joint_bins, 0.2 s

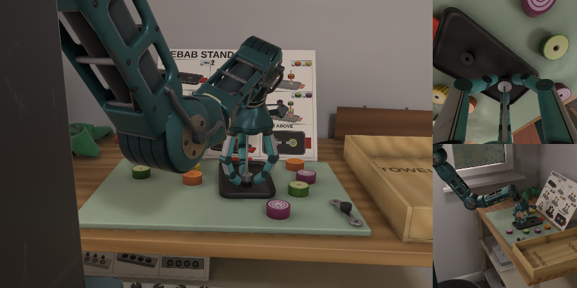R joints 30 26 86 24 -80 145, 528 -206 42, -1 1 -100, -99 -15 1, 31, tips 0 -24 153, 20 12 152, -21 12 152. Torso joints 702. Camera -232 -166 331, 96 3 -28, 3 -100 0

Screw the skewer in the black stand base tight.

128 128 128 128 128 128 38 128 130 128 126 127 128 130 127 128 128
